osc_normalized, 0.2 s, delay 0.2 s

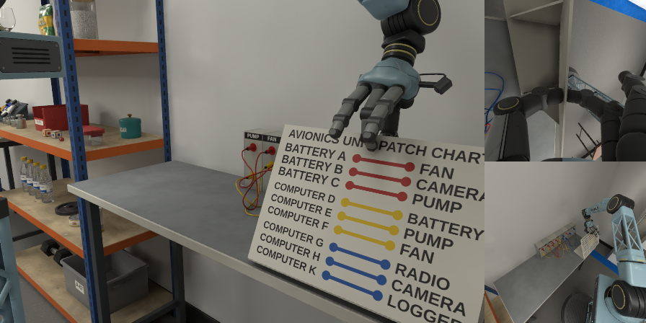R 260 -721 263, -46 19 -87, -80 34 50, 0, tips 0 -13 157, 30 97 175, 0 7 160, -30 96 176. Base. Camera -469 -713 412, 92 31 -24, 32 -95 -1

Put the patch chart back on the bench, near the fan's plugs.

[-0.152, 0.079, 0.151, 0.000, 0.000, 0.000, 1.00, 0.000, 0.000, 0.000, 0.000, 0.000, 0.000, 0.000, 0.000, 0.000, 0.000, 0.000, 0.000, 0.000, 0.000, 0.000]
